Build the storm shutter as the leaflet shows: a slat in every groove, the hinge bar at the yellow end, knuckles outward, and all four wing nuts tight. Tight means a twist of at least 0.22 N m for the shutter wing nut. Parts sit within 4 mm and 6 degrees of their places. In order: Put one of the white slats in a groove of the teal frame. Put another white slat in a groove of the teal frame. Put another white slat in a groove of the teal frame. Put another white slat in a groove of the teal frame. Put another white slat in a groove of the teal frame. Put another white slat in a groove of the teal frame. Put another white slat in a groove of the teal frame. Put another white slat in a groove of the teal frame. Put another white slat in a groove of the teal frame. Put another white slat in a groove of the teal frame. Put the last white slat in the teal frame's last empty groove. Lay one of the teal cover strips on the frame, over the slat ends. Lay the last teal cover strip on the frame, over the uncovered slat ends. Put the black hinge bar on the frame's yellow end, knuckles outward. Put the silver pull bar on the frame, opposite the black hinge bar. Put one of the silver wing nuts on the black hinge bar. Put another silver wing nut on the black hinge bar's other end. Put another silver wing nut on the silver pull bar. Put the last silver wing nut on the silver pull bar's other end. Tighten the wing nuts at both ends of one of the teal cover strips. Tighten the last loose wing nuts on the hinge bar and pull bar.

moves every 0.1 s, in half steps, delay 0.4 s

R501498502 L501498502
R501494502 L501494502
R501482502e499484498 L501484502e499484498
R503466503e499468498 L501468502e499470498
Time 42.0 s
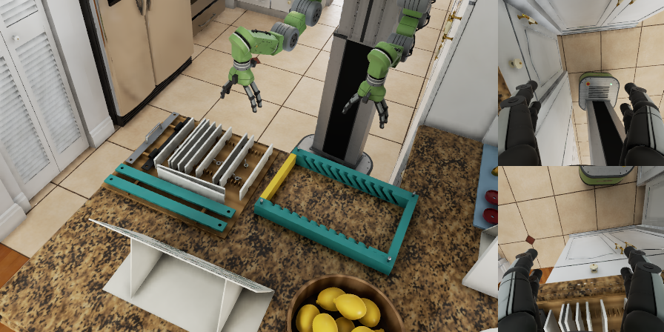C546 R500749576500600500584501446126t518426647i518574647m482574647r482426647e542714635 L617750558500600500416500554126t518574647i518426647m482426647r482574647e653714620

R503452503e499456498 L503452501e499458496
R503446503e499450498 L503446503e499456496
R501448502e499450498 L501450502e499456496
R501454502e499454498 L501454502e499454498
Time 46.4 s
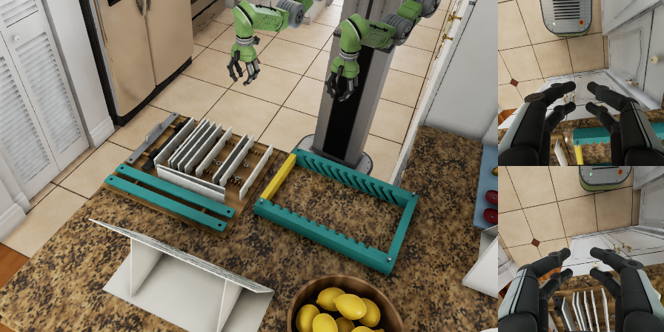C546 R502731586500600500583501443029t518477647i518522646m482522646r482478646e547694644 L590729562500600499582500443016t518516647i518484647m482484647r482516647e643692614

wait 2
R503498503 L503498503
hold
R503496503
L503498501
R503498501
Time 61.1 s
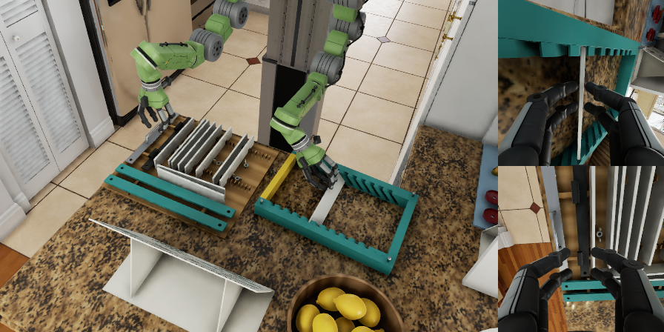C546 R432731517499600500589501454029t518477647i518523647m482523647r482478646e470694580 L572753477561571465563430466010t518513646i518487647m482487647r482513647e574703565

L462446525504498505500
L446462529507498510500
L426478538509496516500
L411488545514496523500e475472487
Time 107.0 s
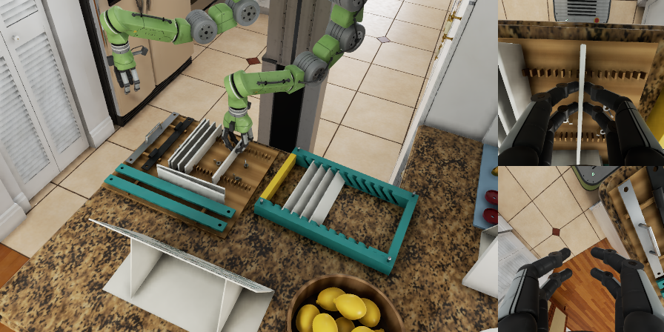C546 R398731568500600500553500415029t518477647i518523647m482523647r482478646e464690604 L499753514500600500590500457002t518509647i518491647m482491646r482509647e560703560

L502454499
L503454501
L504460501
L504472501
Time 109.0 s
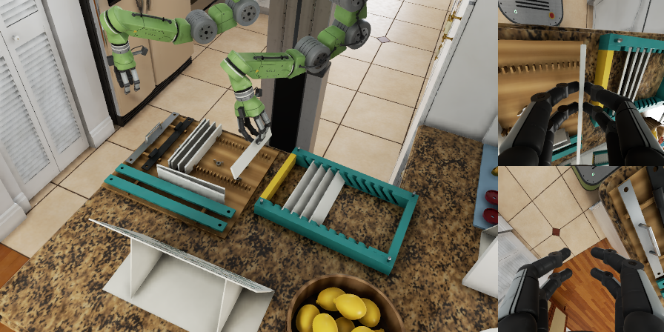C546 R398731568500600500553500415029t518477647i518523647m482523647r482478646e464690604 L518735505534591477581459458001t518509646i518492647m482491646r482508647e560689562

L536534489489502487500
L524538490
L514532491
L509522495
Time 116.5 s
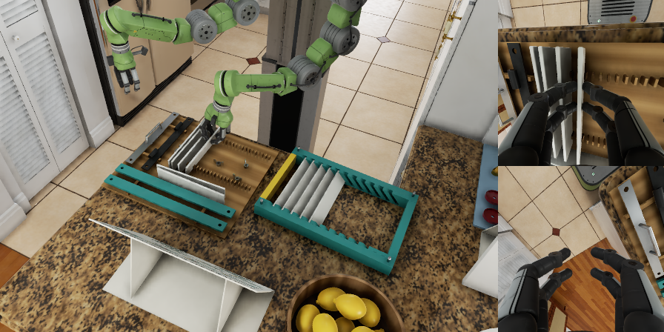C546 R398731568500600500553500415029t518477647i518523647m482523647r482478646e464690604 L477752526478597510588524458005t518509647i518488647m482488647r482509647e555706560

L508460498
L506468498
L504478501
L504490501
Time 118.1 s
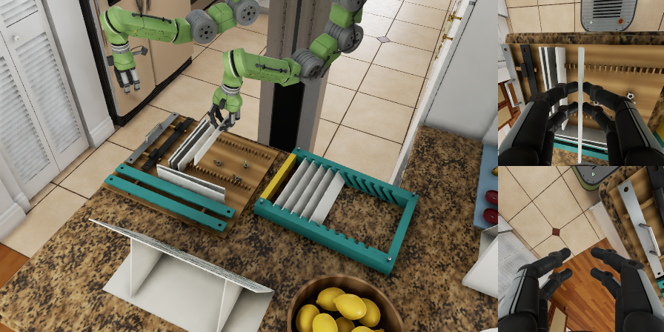C546 R398731568500600500553500415029t518477647i518523647m482523647r482478646e464690604 L488733520483598507588518457002t518508646i518490646m482491647r482508646e557699559

L609502440486502475500e525478505
L613506439486502475500
L614504441486502475500
L610502444486502475500
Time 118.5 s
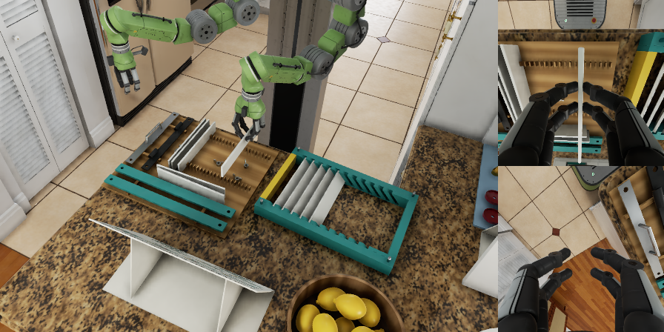C546 R398731568500600500553500415029t518477647i518523647m482523647r482478646e464690604 L510733508497600499589502454002t518508646i518490646m482491647r482508646e564695560

L609502447486502475500
L609504447484504476500
L609504447485504478500
L611504446485502478500
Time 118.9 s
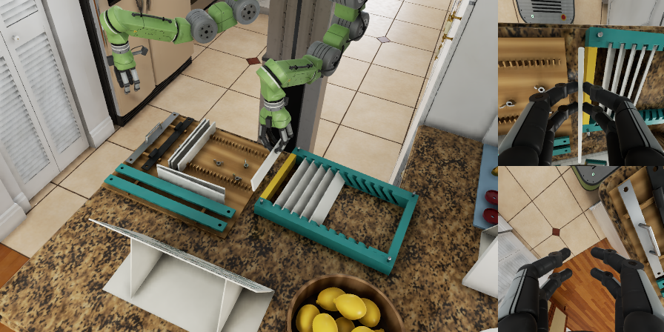C546 R398731568500600500553500415029t518477647i518523647m482523647r482478646e464689604 L533734495514598489587482454002t518508646i518490646m482491647r482508646e570693561

L612502448484502476500
L610502449484502476500
L610500449485504478500e513512502
L606498450485504480500
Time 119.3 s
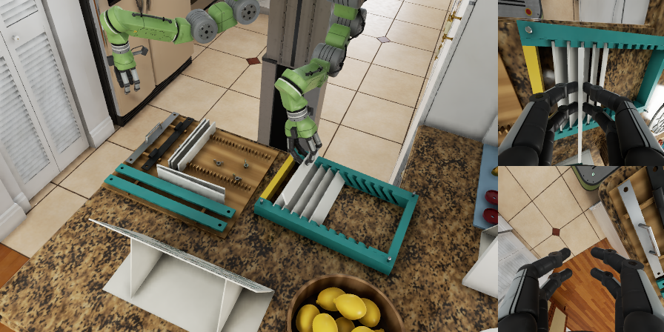C546 R398731568500600500553500415029t518477647i518523647m482523647r482478646e464689604 L557735483529593479581464454002t518508646i518490646m482491647r482508646e574695562

L596498457485502480500m500520490r500480489
L583500463486502481500
L566510471489502487500
L550522478493502492500
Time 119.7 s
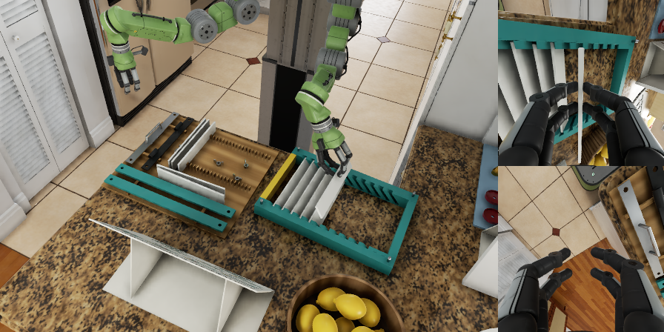C546 R398731568500600500553500415029t518477647i518523647m482523647r482478646e464689604 L583735470545584468572445458002t518508646i518490646m482491647r482508646e578698562

L535532485
L522536491497500497500
L516532497
L510524499
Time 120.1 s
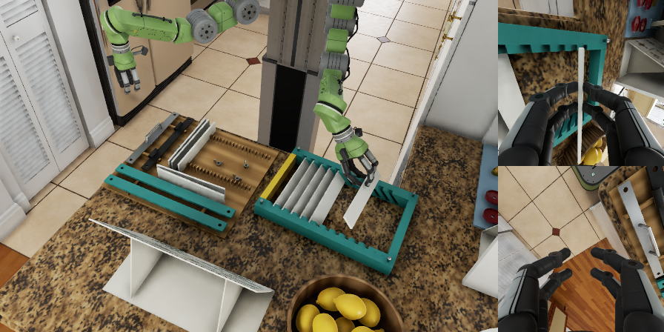C546 R398731568500600500553500415029t518477647i518523647m482523647r482478646e464689604 L599736462552576462566435462002t518508646i518490646m482491647r482508646e579701561

hold
L503502501
hold
L501500502
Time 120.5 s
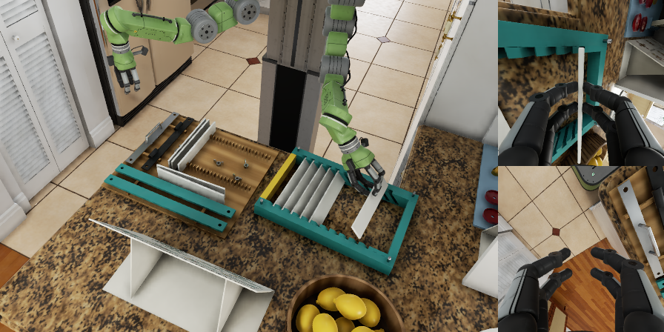C546 R398731568500600500553500415029t518477647i518523647m482523647r482478646e464689604 L604743460554574461564433463002t518508646i518490646m482491647r482508646e580704561

hold
L502498499498502501500
L503498497
L503500497498500501500
L506502498
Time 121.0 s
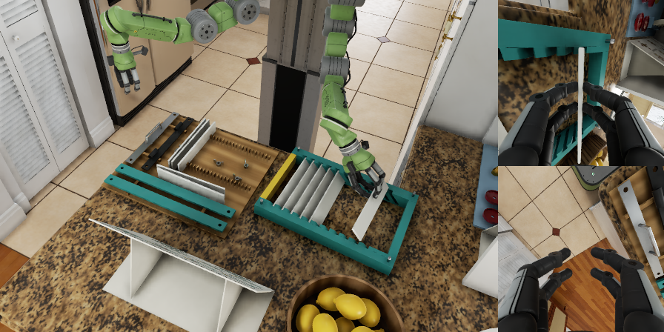C546 R398731568500600500553500415029t518477647i518523647m482523647r482478646e464689604 L605744460554574461564433463002t518508646i518490646m482491647r482508646e580704561

L511508496
L515512495
L516512499
L515510502
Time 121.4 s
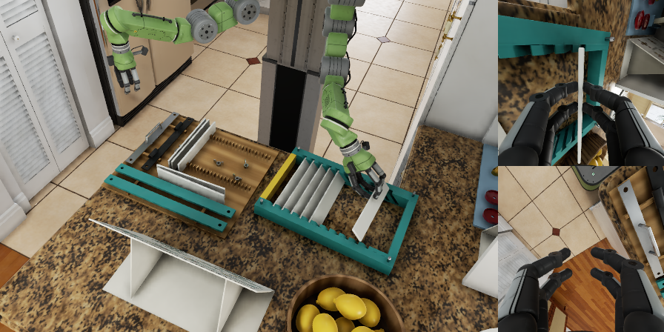C546 R398731568500600500553500415029t518477647i518523647m482523647r482478646e464689604 L605744459554574459564433463002t518508646i518490646m482491647r482508646e580704561

L511510501501498497500
L508510498503494497500
L511514494505494496500
L518520492506494498500
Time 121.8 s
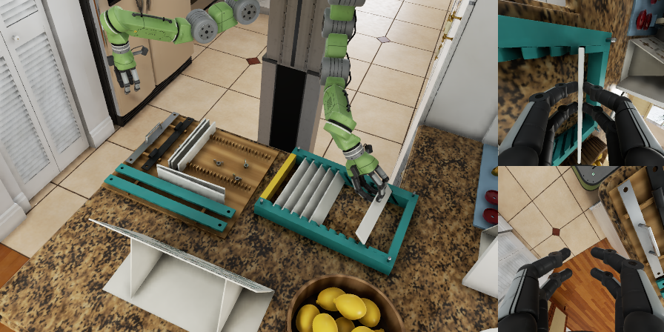C546 R398731568500600500553500415029t518477647i518523647m482523647r482478646e464689604 L608747458554574459564433463002t518508646i518490646m482491647r482508646e581705560

L524524488504494499500
L524526488504496499500
L520522490
L515514493t500491496i500514494m500516493r500485493
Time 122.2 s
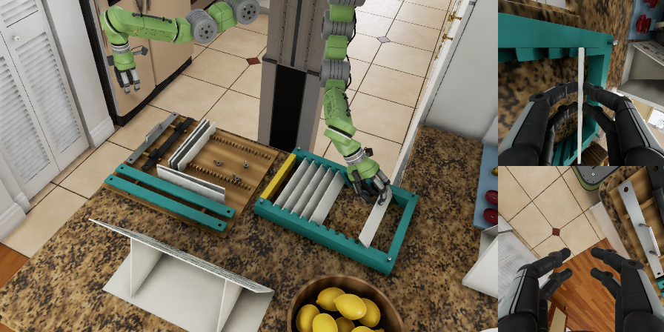C546 R398731568500600500553500415029t518477647i518523647m482523647r482478646e464689604 L610750457557574464564432463002t518508646i518490646m482491647r482508646e580705557

L510506497t500497499i500505498m500505498r500495498
Lt500501500i500499500m500499500r500501500
Li500499500m500499500r500501500
Lt500501500i500499500m500499500r500501500
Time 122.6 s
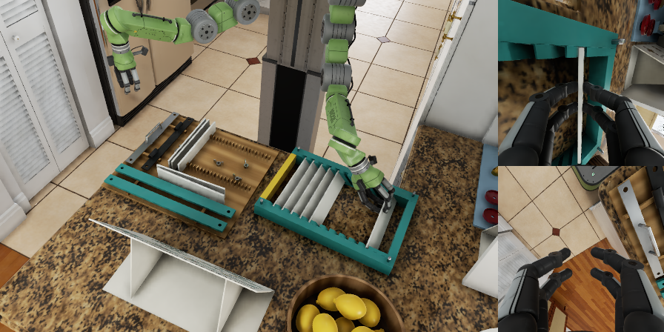C546 R398731568500600500553500415029t518477647i518523647m482523647r482478646e464689604 L614755454558574467564433463002t518508646i518490646m482491647r482508646e581705552

Lt500502500i500498500m500498500r500502500
Li500498499
hold
Li500500499m500499500r500501500
Lt500501500i500501501r500501500
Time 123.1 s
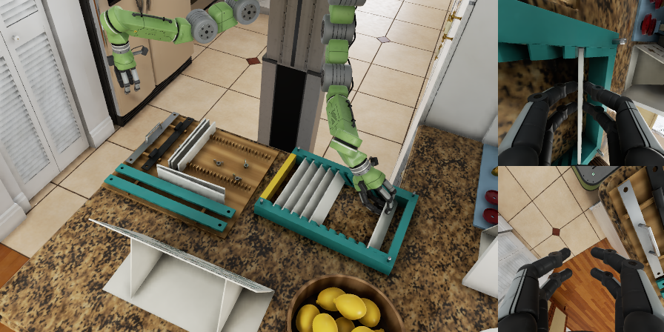C546 R398731568500600500553500415029t518477647i518523647m482523647r482478646e464689604 L615756454558574467564433463006t518510647i518488647m482488647r482510647e581705552

Lt500502500i500500501r500502500
Lm500500499
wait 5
L499498503
hold
hold
hold
L494488506
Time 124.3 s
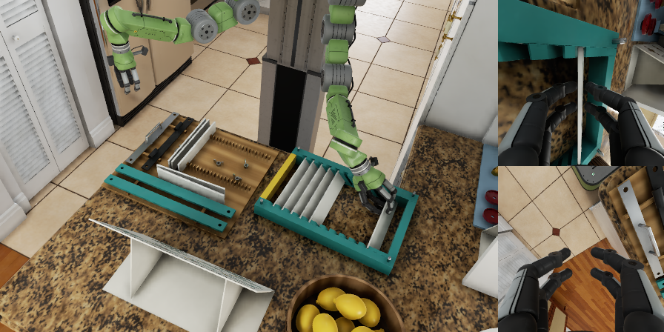C546 R398731568500600500553500415029t518477647i518523647m482523647r482478646e464689604 L615756454558574467564433463011t518513647i518487647m482487646r482514647e581705552

L483476512
L474464517
L467454521
L463440522
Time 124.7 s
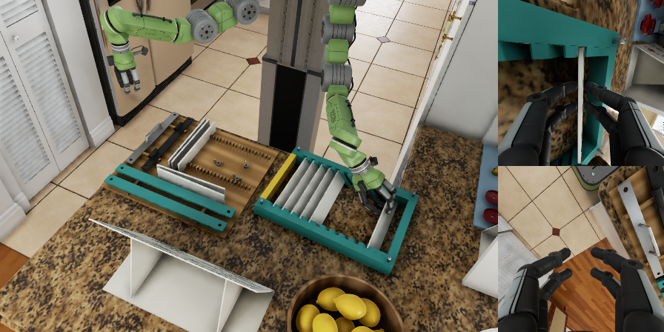C546 R398731568500600500553500415029t518477647i518523647m482523647r482478646e464689604 L614755454558574467564433463011t518513647i518487647m482487646r482514647e581705552

L464434524
L456446526504498505500
L443466531505498509500
L426480538509498514500e490478507
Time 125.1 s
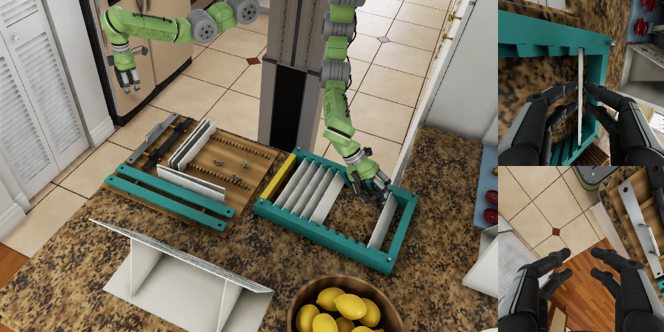C546 R398731568500600500553500415029t518477647i518523647m482523647r482478646e464689604 L607745458558574466564433463011t518513647i518487647m482487646r482514647e579703556

L412490547512498517500e488476508
L399498553513498521500
L393502555513498521500
L392502557513498521500
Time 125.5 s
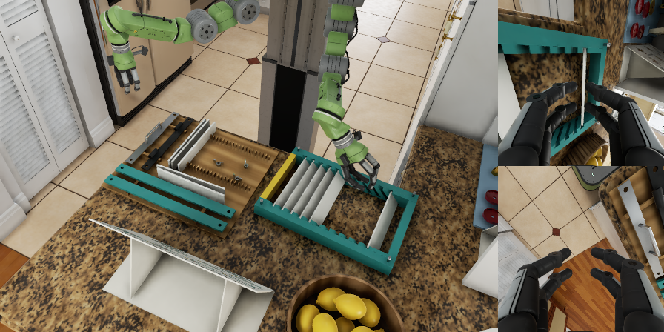C546 R398731568500600500553500415029t518477647i518523647m482523647r482478646e464689604 L597737463555577468567436462011t518513647i518487647m482487646r482514647e578701558

L393500559514498523500
L393498561512498524500
L393496561512498524500
L390500562514498523500
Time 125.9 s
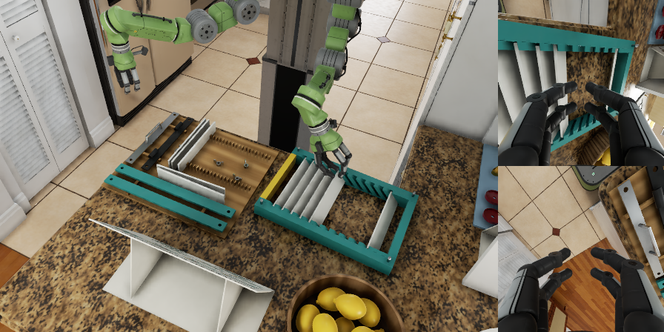C546 R398731568500600500553500415029t518477647i518523647m482523647r482478646e464689604 L574737475544586475576450458011t518513647i518487647m482487646r482514647e576697560

L389502560514498523500
L391504560514498523500e477492495
L393504559514498523500
L393500555512498524500
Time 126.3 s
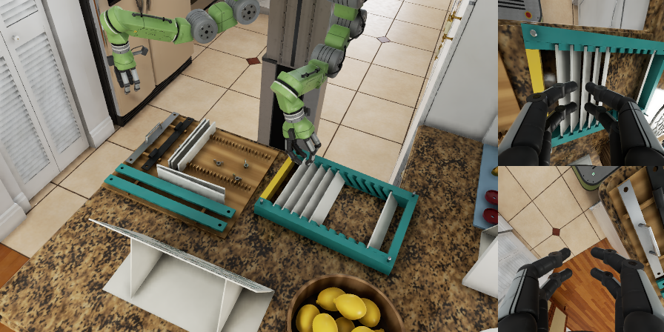C546 R398731568500600500553500415029t518477647i518523647m482523647r482478646e464689604 L550737488529594483583466456011t518513647i518487647m482487646r482514647e573695562

L395498554512498524500
L398498555512498524500
L400500557512498526500
L396502556512498526500
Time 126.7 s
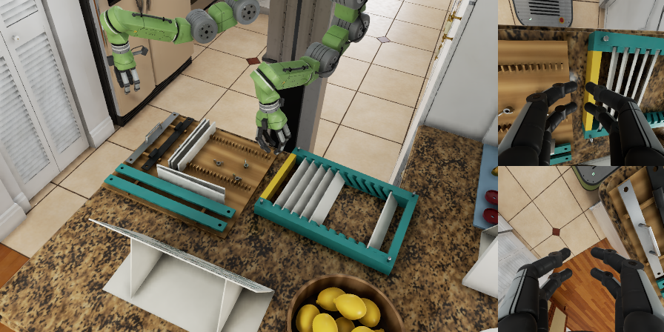C546 R398731568500600500553500415029t518477647i518523647m482523647r482478646e464689604 L526738500515599492588483455011t518513647i518487647m482487646r482514647e568694561

L392504555512498524500
L397502553511498522500
L409500550511500522500
L423502543508500518500
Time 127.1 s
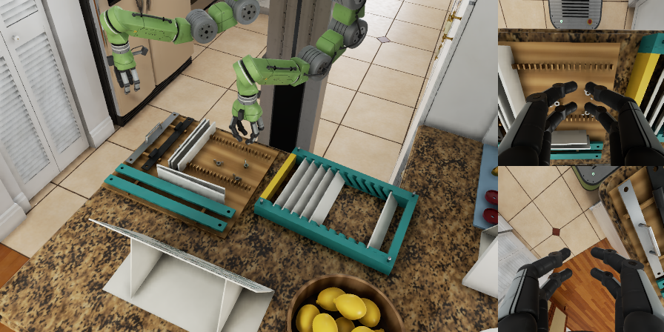C546 R398731568500600500553500415029t518477647i518523647m482523647r482478646e464689604 L500738514497600501590503456011t518514647i518487647m482487646r482514647e560698559

L440508536507498515500
L458522528506498511500
L476534518502500508500
L487530512
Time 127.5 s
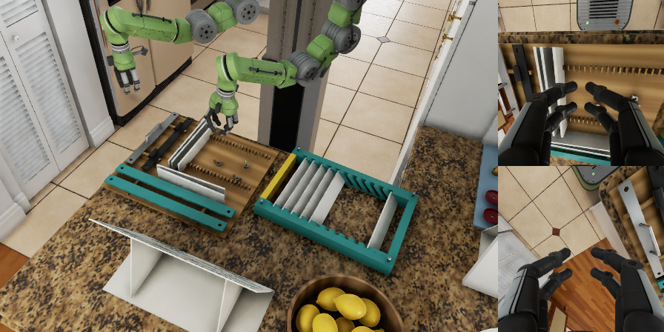C546 R398731568500600500553500415029t518477647i518523647m482523647r482478646e464689604 L481738523485599507588517457011t518514647i518487647m482487646r482514647e553701558

L494520506
hold
L503502501
hold
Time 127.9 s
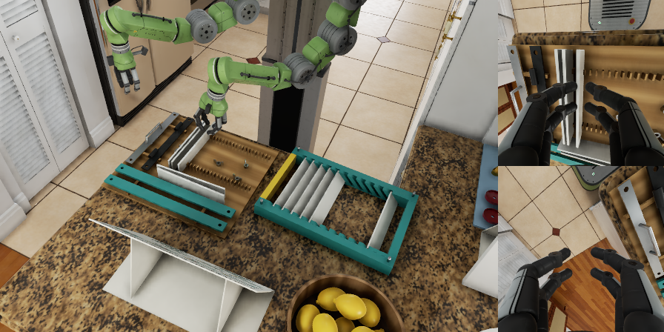C546 R398731568500600500553500415029t518477647i518523647m482523647r482478646e464689604 L473744528479597510588523457011t518514647i518487647m482487646r482514647e550704559

hold
hold
hold
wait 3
L499510498
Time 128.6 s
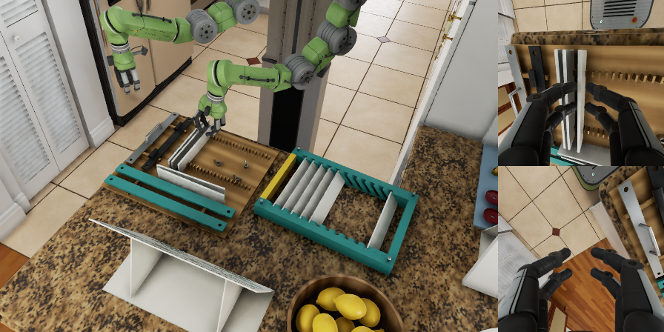C546 R398731568500600500553500415029t518477647i518523647m482523647r482478646e464689604 L472746529479597510587524458011t518514647i518487647m482487646r482514647e550705559

L495520497501498502500
L494524500
L496524501
L502518499501500502500
L506514500
L506508500
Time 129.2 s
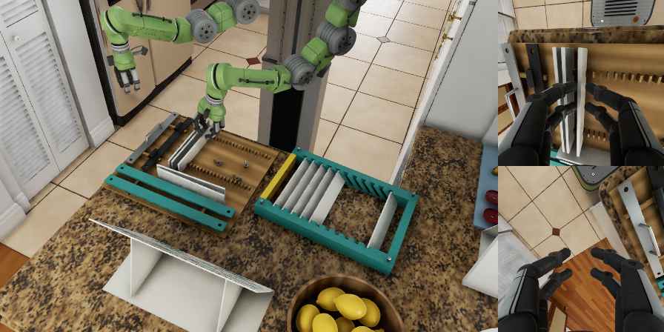C546 R398731568500600500553500415029t518477647i518523647m482523647r482478646e464689604 L471749528478597510588524458011t518514647i518487647m482487646r482514647e550705559

hold
hold
Lt500497500i500503500m500502500r500497500
Lt500495500i500505500m500504500r500495500
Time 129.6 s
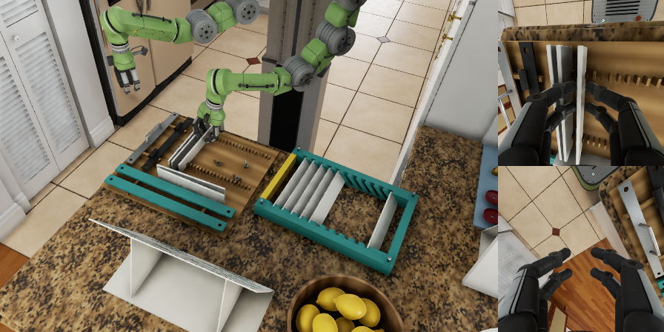C546 R398731568500600500553500415029t518477647i518523647m482523647r482478646e464689604 L471753528478597511588525459011t518514647i518487647m482486646r482514647e551707559

Lt500495500i500505500m500504500r500495500
Lt500495500i500501500m500505500r500495500
L504496501t500499500i500502499m500501500r500499500
L504488499t500495497i500510496m500508496r500492496
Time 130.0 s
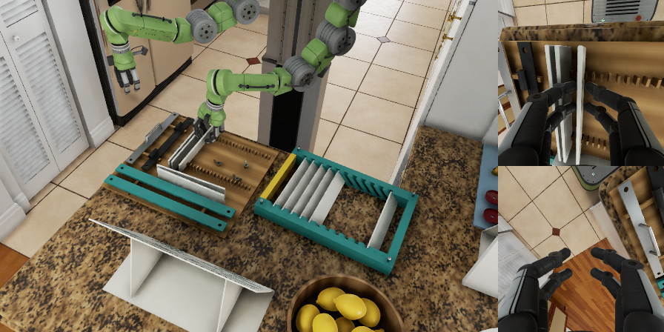C546 R398731568500600500553500415029t518477647i518523647m482523647r482478646e464689604 L471753528477597511588525459008t518512647i518488647m482487646r482512647e551707559

L504478499t500490494i500518491m500516492r500485492
L505464496t500486493i500522489m500521490r500481490
L505456496m500519491
L507454496i500520491
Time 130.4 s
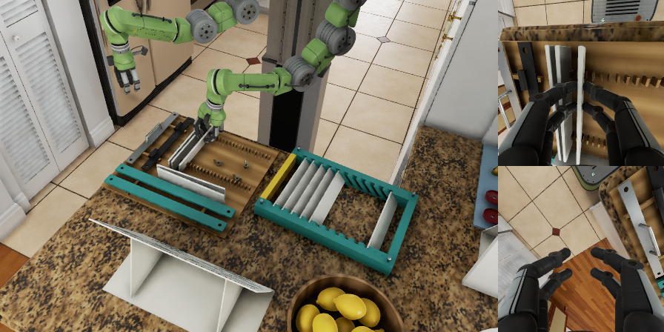C546 R398731568500600500553500415029t518477647i518523647m482523647r482478646e464689604 L471753528477597510588525459005t518509647i518489647m482488647r482509647e551707559

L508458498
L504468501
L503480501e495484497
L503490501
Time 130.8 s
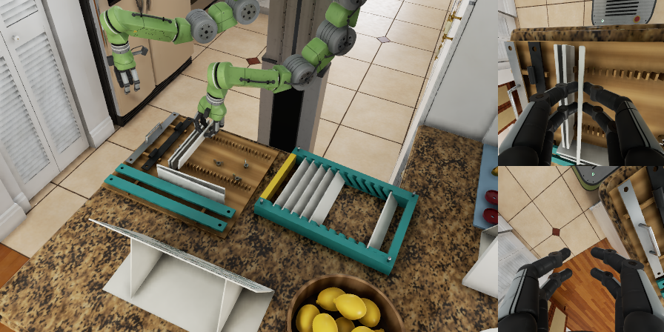C546 R398731568500600500553500415029t518477647i518523647m482523647r482478646e464689604 L471745527477597510588525459002t518508646i518491646m482490646r482508646e550705559

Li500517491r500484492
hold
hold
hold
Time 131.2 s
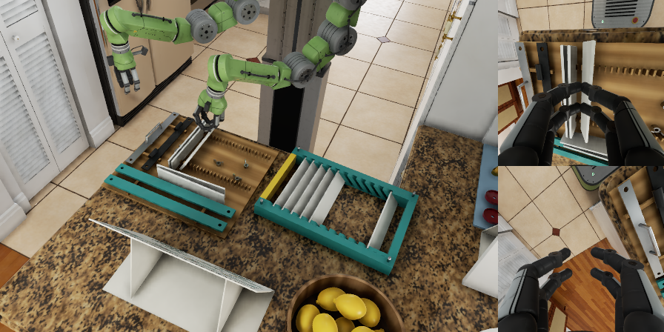C546 R398731568500600500553500415029t518477647i518523647m482523647r482478646e464689604 L472739527477597510588525459000t518505645i518495645m482494645r482505645e549702558

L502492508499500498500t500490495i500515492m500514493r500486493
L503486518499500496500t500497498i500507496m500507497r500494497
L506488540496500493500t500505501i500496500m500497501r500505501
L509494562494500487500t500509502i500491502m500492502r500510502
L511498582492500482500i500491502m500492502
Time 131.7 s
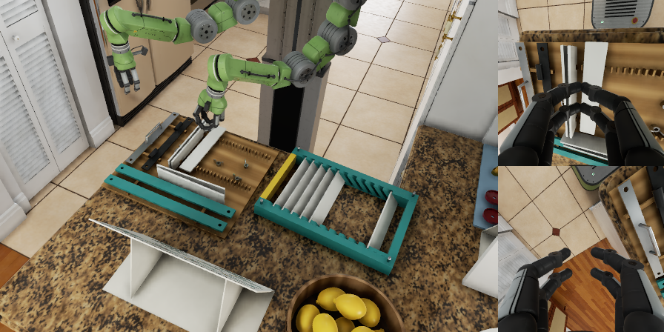C546 R398731568500600500553500415029t518477647i518523647m482523647r482478646e464689604 L472739527477597510588525459000t518505645i518495645m482494645r482505645e549702558

L512498593491500480500i500494501m500494501
L513500588490500482500
L513508574493500483500
L507524548496500487500
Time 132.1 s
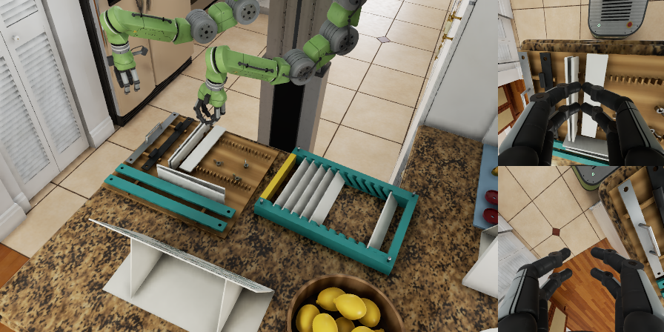C546 R398731568500600500553500415029t518477647i518523647m482523647r482478646e464689604 L473737537485599507589517458007t518512646i518489646m482489646r482511646e549700564

L501534525
L501532510499502498500
L504522505
L505510503
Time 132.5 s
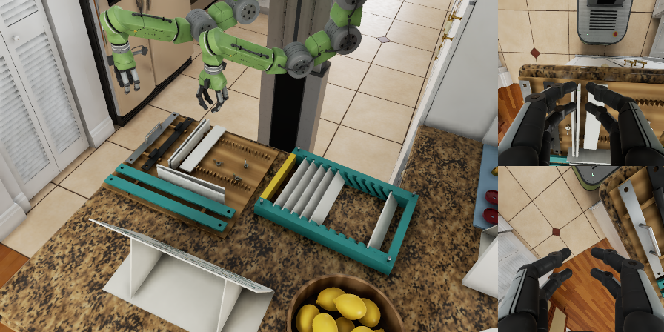C546 R398731568500600500553500415029t518477647i518523647m482523647r482478646e464689604 L475738552496600501590504457013t518514647i518485647m482485647r482515647e549699569

hold
hold
hold
L503510501
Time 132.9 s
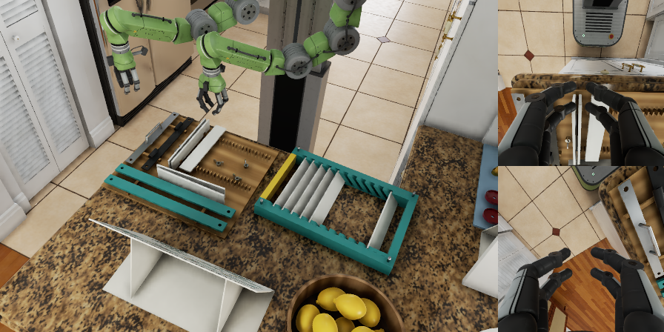C546 R398731568500600500553500415029t518477647i518523647m482523647r482478646e464689604 L475745556500600500590500457014t518515647i518485647m482485647r482515647e549702571

L503520501502498499500
L502524499
L502522499
L501520497
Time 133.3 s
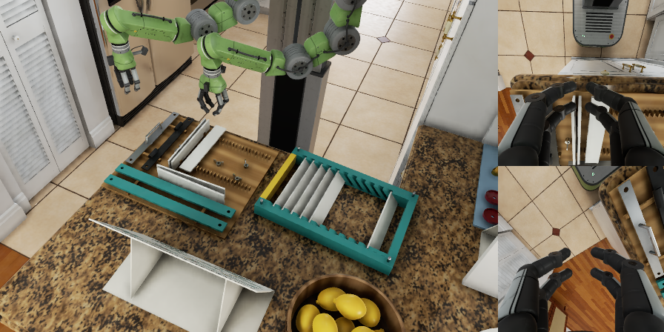C546 R398731568500600500553500415029t518477647i518523647m482523647r482478646e464689604 L476745556500600500590500457014t518515647i518485647m482485647r482515647e549702571

L500514494
L498508488
L497502484
L495500483
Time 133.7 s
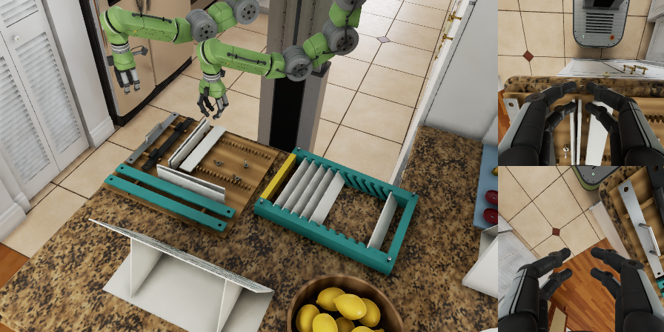C546 R398731568500600500553500415029t518477647i518523647m482523647r482478646e464689604 L475750556500600501591500457014t518515647i518485647m482485647r482515647e549704571

L493498483
L495498491
hold
hold
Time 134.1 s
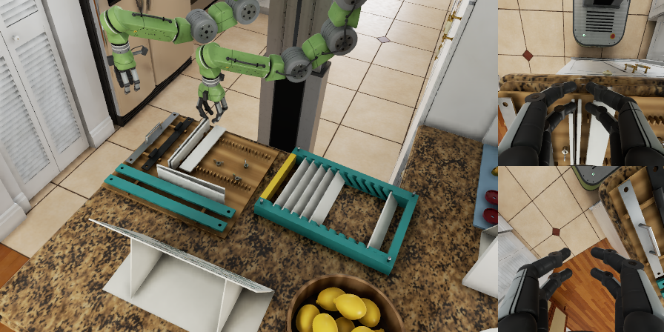C546 R398731568500600500553500415029t518477647i518523647m482523647r482478646e464689604 L475752553500600501591500458014t518515647i518485647m482485647r482515647e548705570

Lt500496500i500503500m500503500r500497500
Lt500494500i500505500m500505500r500495500
Lt500494500m500505500r500495500
Lt500494500i500505500m500505500r500494500
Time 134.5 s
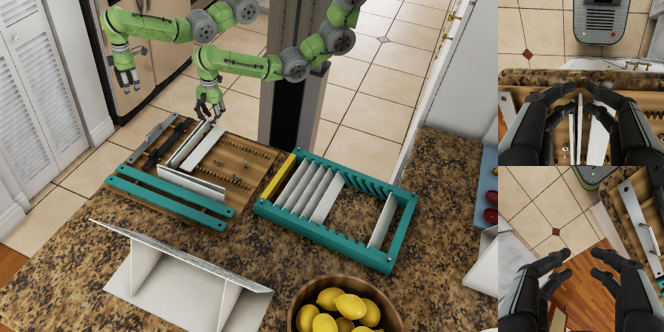C546 R398731568500600500553500415029t518477647i518523647m482523647r482478646e464689604 L473752551500600501591500457014t518515647i518485647m482485647r482515647e547704569

L503500501t500495500i500505500m500505500r500494500
L507500510i500505500m500500499r500499499
L513500521t500498499i500502499m500504498r500496498
L515500529t500494497i500507496m500509496r500491496
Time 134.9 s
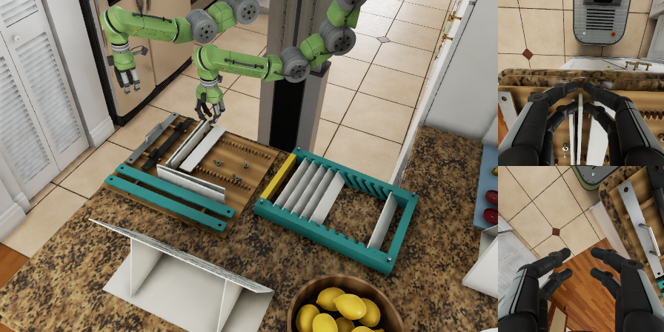C546 R398731568500600500553500415029t518477647i518523647m482523647r482478646e464689604 L473752551500600501591500457004t518509647i518489647m482489647r482511647e547704569

L516500531t500491495i500511494m500514494r500486494
L518500532t500491495i500513494m500515494r500485493
L518498530r500485493
L517500528m500515494
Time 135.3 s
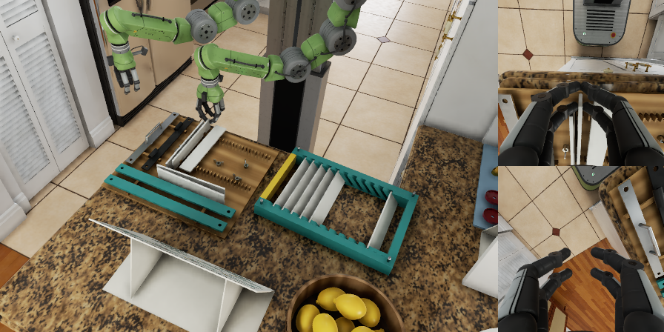C546 R398731568500600500553500415029t518477647i518523647m482523647r482478646e464689604 L474752553500600500591500458000t518506647i518492647m482489647r482510647e548705570

L515500527
L515500529
L516498531
L519498534
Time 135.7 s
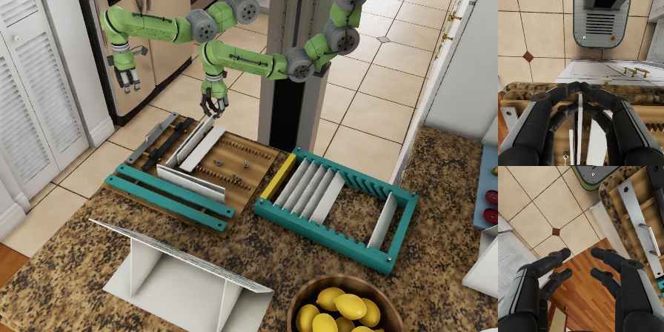C546 R398731568500600500553500415029t518477647i518523647m482523647r482478646e464689604 L477752560500600500591500457000t518504646i518493646m482491647r482509647e552706572

L518498532
L514500525
L512500517
L507500510t501496497i500507496m500510495r500490495
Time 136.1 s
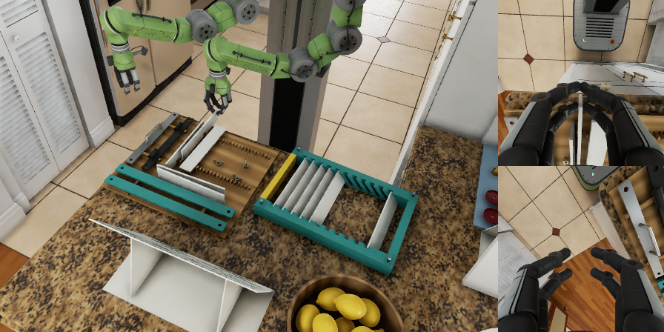C546 R398731568500600500553500415029t518477647i518523647m482523647r482478646e464689604 L480752566500600500591500457000t518504646i518493646m482491647r482509647e555707574

Lt500505499i500499499m500501498r500499498
Lt500510501i500493501m500495500r500506500
Lt500509501i500492501m500494500r500506500
Lr500506500
